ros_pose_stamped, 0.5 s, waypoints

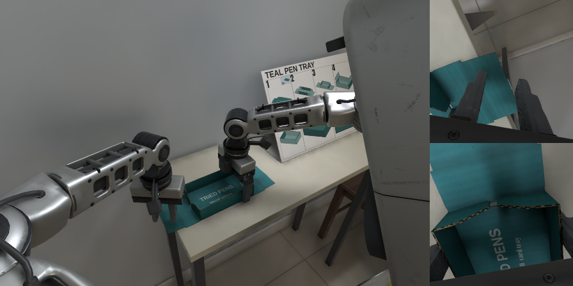R 496 -8 12, 0 0 -100, -99 -13 0, 103. L 453 207 30, 0 0 -100, 46 89 0, 34. Base. Camera 38 241 529, 76 -31 -58, -39 -92 -1
right_pose: {position: {x: 0.4956, y: -0.0078, z: 0.0120}, orientation: {x: -0.752, y: 0.659, z: 0.000, w: 0.000}}
right_gripper: {position: 0.1030}
left_pose: {position: {x: 0.4526, y: 0.2071, z: 0.0298}, orientation: {x: 0.237, y: 0.972, z: -0.001, w: 0.002}}
left_gripper: {position: 0.0343}
base: {forward: 0.0000, left: 0.0000, turn_left: 0.000}

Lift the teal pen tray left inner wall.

right_pose: {position: {x: 0.4950, y: -0.0078, z: 0.0080}, orientation: {x: -0.753, y: 0.658, z: 0.001, w: 0.000}}
right_gripper: {position: 0.1000}
left_pose: {position: {x: 0.4397, y: 0.2455, z: 0.0168}, orientation: {x: -0.063, y: 0.998, z: -0.002, w: -0.001}}
left_gripper: {position: 0.0404}
base: {forward: -0.0001, left: 0.0000, turn_left: 0.000}
